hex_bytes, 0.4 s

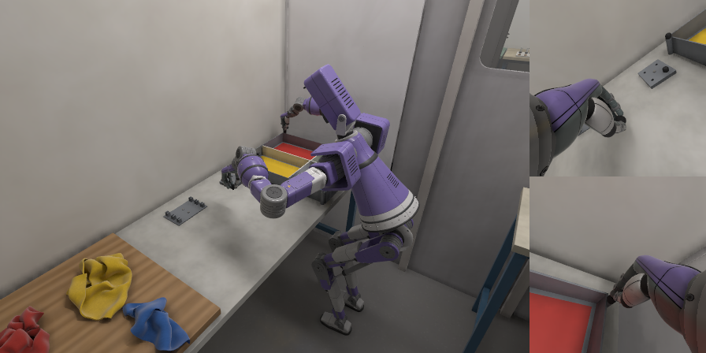R 113 860 1997, -4 100 2, -62 -4 79, 0, tips 13 47 122, 21 50 125, 4 49 124, -13 51 122. L -166 829 1282, 1 100 0, 79 -1 -61, 11, tips 15 -33 124, 21 -60 125, 4 -59 126, -13 -54 122. Base. Camera 1760, -1 52 85, 100 2 0

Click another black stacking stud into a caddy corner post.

7FC7F283A800800800FFF80B82E7DF7F97E87EC8027F47FA800800800800800800800800800FFB800800800800800800800800800800800800800800800
